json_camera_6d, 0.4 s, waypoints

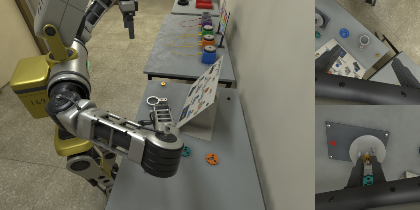R 15 174 828, 0 71 70, -21 -69 70, 18. L -125 -327 788, 0 71 70, -30 -67 68, 110. Base. Camera 786, 0 -71 -70
{"right": {"position": [0.015, 0.174, 0.828], "rotation": [-0.977, 0.148, -0.154, -0.213, -0.686, 0.696], "gripper": 0.018}, "left": {"position": [-0.125, -0.327, 0.788], "rotation": [-0.953, 0.215, -0.215, -0.304, -0.667, 0.680], "gripper": 0.110}, "base": [0.000, 0.000, 0.000]}

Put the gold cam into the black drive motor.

{"right": {"position": [0.011, 0.175, 0.830], "rotation": [-0.921, 0.272, -0.279, -0.390, -0.647, 0.656], "gripper": 0.016}, "left": {"position": [-0.125, -0.327, 0.788], "rotation": [-0.953, 0.215, -0.215, -0.304, -0.667, 0.680], "gripper": 0.110}, "base": [0.000, 0.000, 0.000]}
